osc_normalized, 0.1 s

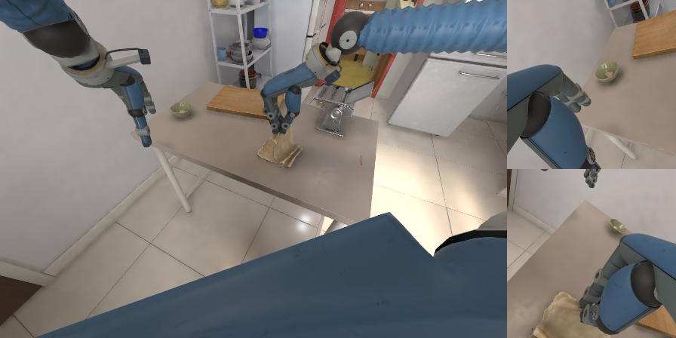R 594 -288 126, -1 -2 -100, 72 70 -2, 0, tips 27 58 199, 38 79 199, 8 79 199, -22 81 194. L 697 136 167, 0 0 -100, -100 0 0, 154, tips 26 17 196, 37 -167 198, 7 -168 200, -22 -169 194. Camera 94 -28 522, 63 -21 -75, -32 -95 0

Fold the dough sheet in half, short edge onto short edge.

[-0.050, -0.045, 0.054, 0.038, -0.039, -0.003, 1.00, 0.000, 0.000, 0.000, 0.000, 0.000, 0.000, 0.000, 0.000, 0.000, 0.000, 0.000, 0.000, 0.000, 0.000, 0.000, 0.000, 0.000, 0.000, -1.00, 0.000, 0.000, 0.000, 0.000, 0.000, 0.000, 0.000, 0.000, 0.000, 0.000, 0.000, 0.000]
